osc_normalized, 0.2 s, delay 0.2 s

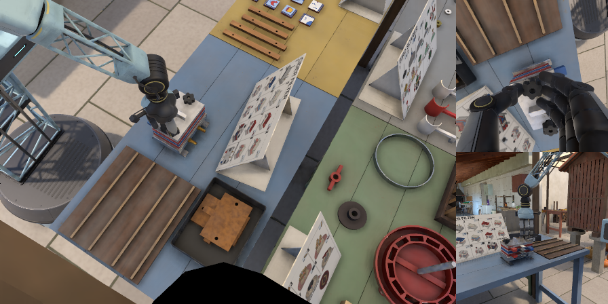R 686 179 147, 0 0 -100, -88 48 0, 32, tips 0 -28 176, 30 21 177, 0 27 178, -30 21 177. Base. Camera 1105 -264 1222, -16 38 -91, 89 45 3

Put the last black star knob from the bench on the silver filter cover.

[-0.002, -0.001, -0.002, -0.001, -0.001, -0.609, 0.78, 0.000, 0.024, -0.002, 0.000, -0.010, 0.000, 0.000, -0.009, -0.001, 0.000, 0.000, 0.000, 0.000, 0.000, 0.000]
